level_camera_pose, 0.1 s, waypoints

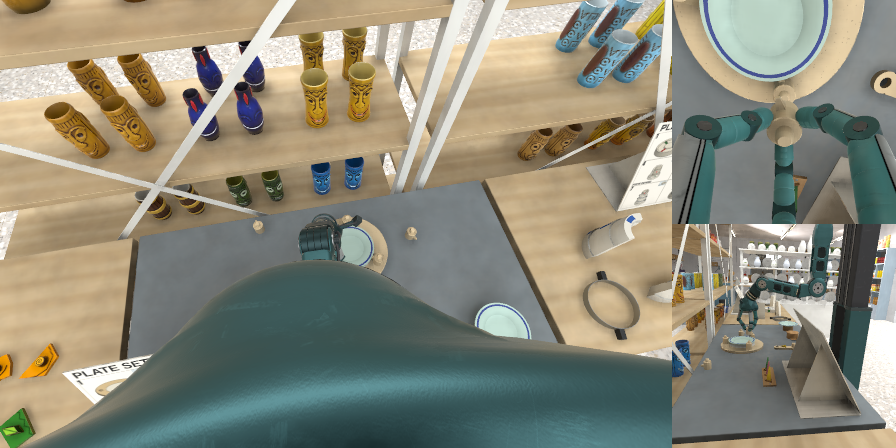R -31 802 314, 0 100 0, -10 0 -99, 25, tips 0 -20 151, 18 10 152, -19 11 151. Base. Camera 934, 0 89 45, 100 0 0
R492700329500600500490500401025t500500500i500500500m500500500 B500500500

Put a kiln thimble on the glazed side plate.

R493709328500600500489500401011t500514494i481489490m519490490
